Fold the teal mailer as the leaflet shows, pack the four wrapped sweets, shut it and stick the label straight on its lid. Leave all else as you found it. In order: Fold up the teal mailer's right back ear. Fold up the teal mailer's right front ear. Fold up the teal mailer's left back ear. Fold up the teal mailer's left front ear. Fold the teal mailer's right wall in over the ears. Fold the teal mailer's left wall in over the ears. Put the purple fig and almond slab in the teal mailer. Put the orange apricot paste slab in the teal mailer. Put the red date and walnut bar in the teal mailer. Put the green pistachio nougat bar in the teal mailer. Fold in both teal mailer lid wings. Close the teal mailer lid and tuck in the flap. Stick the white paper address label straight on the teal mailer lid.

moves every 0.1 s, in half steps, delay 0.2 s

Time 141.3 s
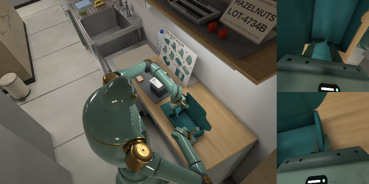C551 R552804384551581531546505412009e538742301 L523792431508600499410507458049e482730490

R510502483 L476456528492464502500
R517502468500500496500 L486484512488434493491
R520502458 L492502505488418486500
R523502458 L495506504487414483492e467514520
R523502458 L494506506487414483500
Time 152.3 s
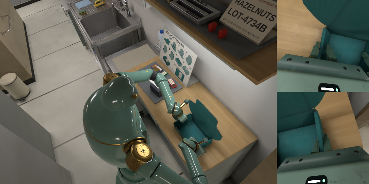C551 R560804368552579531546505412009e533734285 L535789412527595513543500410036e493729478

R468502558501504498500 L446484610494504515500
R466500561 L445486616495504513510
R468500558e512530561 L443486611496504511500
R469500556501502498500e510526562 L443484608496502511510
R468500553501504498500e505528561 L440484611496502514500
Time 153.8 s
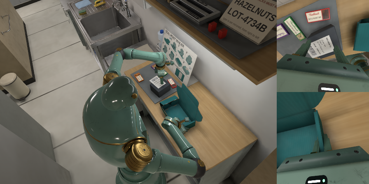C551 R541804402553580528541504409024e535751322 L500778498500600500485500401077e432717515

R504418493478502548500e540434515 L483504622503560499500
R504398486475492553500 L485504622501560498500
R510400471481478544509 L486506620501562498503
R526422445494452518500 L484504621503560499500
R540444421510428494507 L483500614503556499500
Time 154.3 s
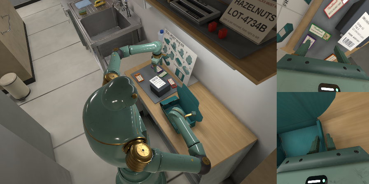C551 R540788399526595517543505410024e544736321 L494780533500600499436499423083e431718515

R547458409517418482500e457512342 L488498570503536499500
R550460416521416480500 L496498526
R547462460532418489500
R543462507542422500500
R543460530549424504500
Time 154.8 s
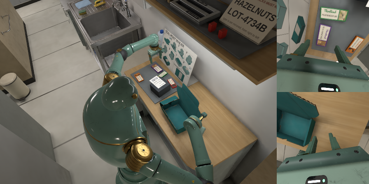C551 R552775381513591540589507455040e534736287 L491780554500600499414500448083e436720514

R543456533551426505500
R543454530552426506500
R537458524548432505500
R521472515533456503500
hold
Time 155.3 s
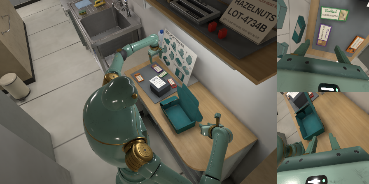C551 R562764390469564570595516527040e535740293 L492780554500600500415500448083e436720514

R497498501
hold
hold
hold
R500500500
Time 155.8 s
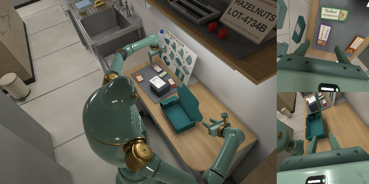C551 R563761391459557571590513541040e536740296 L492780554500600500415500448083e436720514

L498498499
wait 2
R488510493488520497500 L505494452500476500503
R478520487474540496500 L508490405500450500495
R468522483468548495500e479488450 L507486379500438500500
R470522484468548495500e487484464 L506486380500436500497
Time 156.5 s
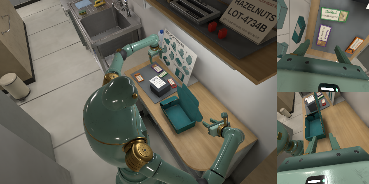C551 R563763391467562571594515531040e534740291 L493780547500600500421500438083e431718515

R472524485468548495500e495482474 L510490382497436501500
R473524484468548495500 L511494381497436501497
R469522482467548497500 L512490379497436501500
R469520482469550498503 L512488379497436501497
R471522494469550500500 L511488383497436501500
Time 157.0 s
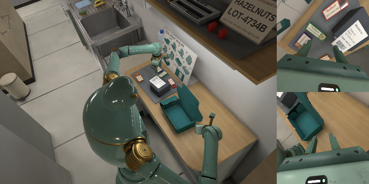C551 R555770385499582557598512484040e534735285 L496777513500600501468501405072e428716515

R472524509473552502493 L513490382497436501497
R475526530479554508500 L513490382497436501500
R478526545486554512492 L514494383494440499500
R476528556487556513500 L529514385473458484500
R475526557487556513497 L545538389449476465500
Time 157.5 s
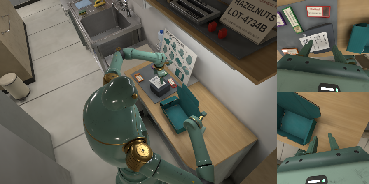C551 R548776386517593532579506439033e542734302 L501774480500600500525500403066e439717514

R472526558486556515500 L555552396435488452500
R473524554487552513500 L557546408436494450500
R482516534493534508500e500498563 L539526442458496465500
L515508479484498484500
hold
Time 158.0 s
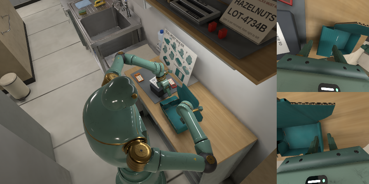C551 R541783400517598512541504409030e546731327 L515782453532586459533450420066e433728512

hold
R499500502500500500500
hold
R500522500505500487500
R505560499516500465500
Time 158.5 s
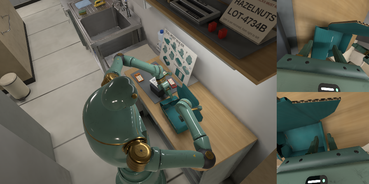C551 R541784401517598512539504408030e545732327 L516782452535583457531446422066e432728512

R504582500522500452496
R503578502522500448500
R501556503519498456485
R499534502516498465500
R497524501511500478500 L499506502500500500503
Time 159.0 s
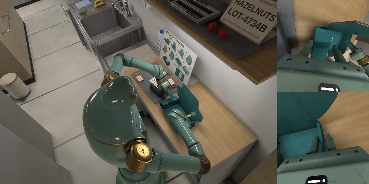C551 R543800402548585524540504408013e538748322 L516782452535583457531446422066e432728512

R498522499 L500518504
R498520499 L499528506500500500493
L499530506
R499518497501500498489 L500524504
L501510503
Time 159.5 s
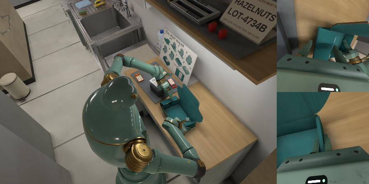C551 R543803402557577529541505409011e536751321 L516786452535583457531446422062e432729512

R499516497500500496500
hold
L504504493497500498500
L509510482492500498500
L515510467495498497497
